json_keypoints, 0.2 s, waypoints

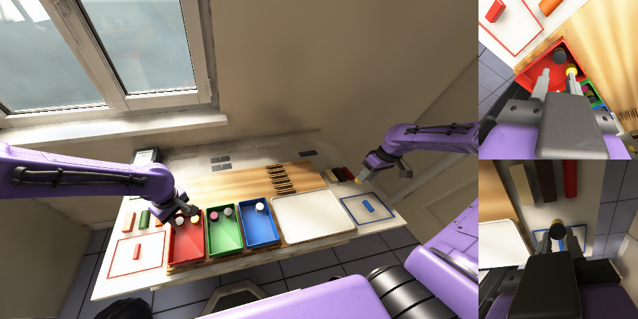R 410 -611 103, 0 1 -100, 4 -100 -1, 31. L 385 133 118, 0 0 -100, 68 -74 0, 36. Base. Camera 128 -17 636, 67 -14 -73, -21 -98 0
{"right": {"points": [409.7, -611.6, 222.6, 408.8, -585.0, 102.8, 410.7, -636.2, 102.4]}, "left": {"points": [384.5, 132.5, 237.6, 403.6, 112.5, 117.5, 365.9, 153.6, 117.7]}, "base": [0.0, 0.0, 0.000]}

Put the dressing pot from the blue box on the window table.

{"right": {"points": [409.9, -658.0, 184.0, 409.5, -635.6, 63.9, 409.4, -680.9, 64.1]}, "left": {"points": [384.1, 130.4, 233.4, 403.2, 110.4, 113.3, 365.0, 151.1, 113.4]}}
